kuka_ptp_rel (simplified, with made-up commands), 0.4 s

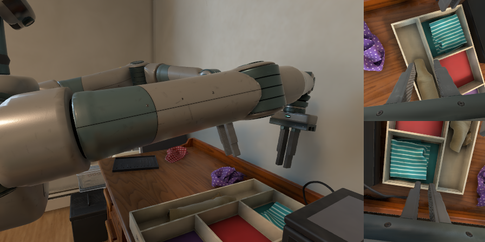R joints 101 13 -104 36 -71 99 26, 780 -211 172, -14 0 -99, 6 100 -1, 17. L joints 107 11 -100 85 104 -65 58, 667 -93 191, 17 -30 -94, -26 -93 25, 41. Torso joints 580. Base. Camera 158 -584 423, 52 84 -18, 85 -52 2

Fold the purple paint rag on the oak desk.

R: PTP_REL {A1 0.06, A2 0.05, A3 0.01, A4 0.13, A5 0.01, A6 0.01, A7 0.08}
L: PTP_REL {A1 -0.27, A2 2.93, A3 -0.03, A4 0.12, A5 -1.65, A6 -2.53, A7 -17.82}
